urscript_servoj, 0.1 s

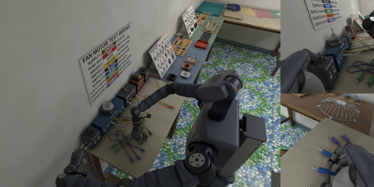R joints 57 29 -84 84 -74 64 137, 402 -34 21, -42 -4 -91, -4 100 -3, 1, tips 17 34 106, 19 56 108, 7 45 63, -10 43 56, -22 41 52. L joints 64 32 -56 28 132 -85 -75, 638 242 152, -16 -58 -80, -44 76 -47, 96, tips 15 12 123, 21 -106 124, 4 -106 125, -13 -107 122, -28 -104 102. Torso joints 733. Camera 188 613 1166, 25 -67 -70, -93 -37 1
servoj([0.9967, 0.5120, -1.4675, 1.4634, -1.3002, 1.1243, 2.3995]) # right
rq_move(252) # right
set_thumb([0.017, 0.034, 0.106]) # right
set_index([0.019, 0.056, 0.108]) # right
set_middle([0.007, 0.045, 0.063]) # right
set_ring([-0.010, 0.043, 0.056]) # right
set_little([-0.022, 0.041, 0.052]) # right
servoj([1.1223, 0.5503, -0.9795, 0.4964, 2.3077, -1.4833, -1.3101]) # left
rq_move(0) # left
set_thumb([0.015, 0.012, 0.123]) # left
set_index([0.021, -0.106, 0.124]) # left
set_middle([0.004, -0.106, 0.125]) # left
set_ring([-0.013, -0.107, 0.122]) # left
set_little([-0.028, -0.104, 0.102]) # left
set_torso([0.733])

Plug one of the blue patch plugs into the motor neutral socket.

servoj([1.0390, 0.4646, -1.4794, 1.4052, -1.2770, 1.2453, 2.2945]) # right
rq_move(255) # right
set_thumb([0.017, 0.038, 0.104]) # right
set_index([0.020, 0.051, 0.105]) # right
set_ring([-0.010, 0.042, 0.057]) # right
set_little([-0.021, 0.041, 0.052]) # right
servoj([1.1219, 0.5508, -0.9794, 0.4974, 2.3078, -1.4830, -1.3097]) # left
